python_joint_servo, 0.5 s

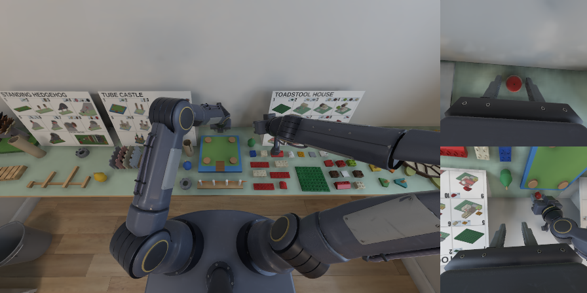R joints 32 9 44 125 96 -17 66, 495 -171 217, 73 16 -66, -20 98 2, 34. L joints -26 65 -8 71 -38 33 48, 644 -4 20, 42 0 -91, 0 -100 0, 52. Torso joints 479. Base. Head 0 54. Camera 46 -1 683, 58 0 -82, 0 -100 0
right.servo_j([0.561, 0.155, 0.773, 2.177, 1.670, -0.301, 1.152])
right.gripper.move(0.034)
left.servo_j([-0.451, 1.131, -0.143, 1.239, -0.657, 0.582, 0.846])
left.gripper.move(0.052)
torso.move(0.479)
base.move(0.000, 0.000, 0.000)
head.move(-0.002, 0.951)

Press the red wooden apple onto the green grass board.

left.servo_j([-0.449, 1.130, -0.140, 1.239, -0.655, 0.583, 0.843])
left.gripper.move(0.000)
head.move(-0.003, 0.950)
